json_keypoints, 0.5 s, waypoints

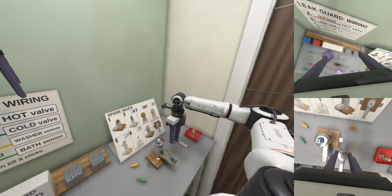R 354 -521 119, 0 0 -100, -7 -100 0, 43. L 567 63 459, 31 -8 -95, 33 -93 18, 128. Base. Camera 135 -66 552, 66 -67 -33, -71 -70 0
{"right": {"points": [354.0, -520.6, 239.4, 356.5, -489.4, 119.4, 352.2, -552.1, 119.4]}, "left": {"points": [530.5, 73.1, 572.4, 591.5, -5.1, 472.3, 542.9, 131.9, 444.9]}, "base": [0.0, 0.0, 0.000]}

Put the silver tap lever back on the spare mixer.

{"right": {"points": [395.2, -450.8, 292.5, 397.1, -424.7, 172.5, 394.0, -477.3, 172.6]}, "left": {"points": [530.6, 73.2, 572.4, 591.7, -5.1, 472.2, 543.1, 132.0, 444.8]}, "base": [0.0, 0.1, 0.000]}
